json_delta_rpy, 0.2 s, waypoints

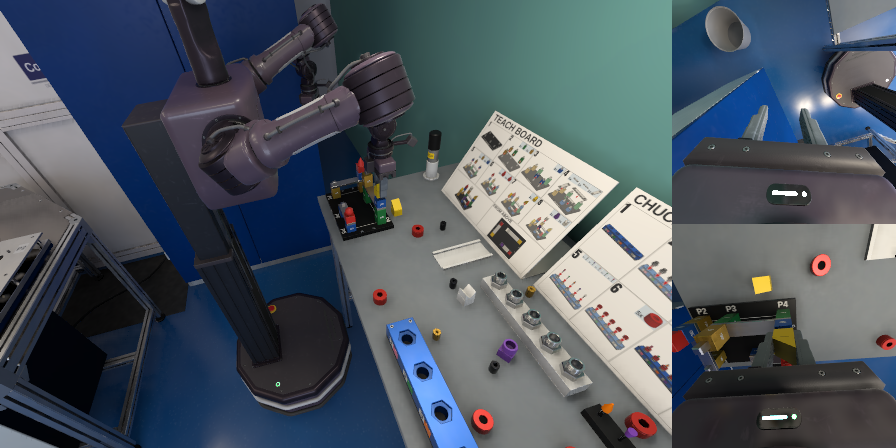R 424 -56 142, -1 0 -100, 3 -100 0, 27. L 322 534 142, -1 0 -100, -43 -90 0, 46. Base. Camera 180 -795 707, 10 74 -66, 97 -22 -11

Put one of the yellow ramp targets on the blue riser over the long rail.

{"right": {"position": {"x": -0.4, "y": -0.3, "z": -4.0}, "grip": 0.00}, "left": {"position": {"x": 0.1, "y": -0.2, "z": 0.1}}, "base": {"forward": 0.0, "left": -0.1, "turn_left": 0.0}}
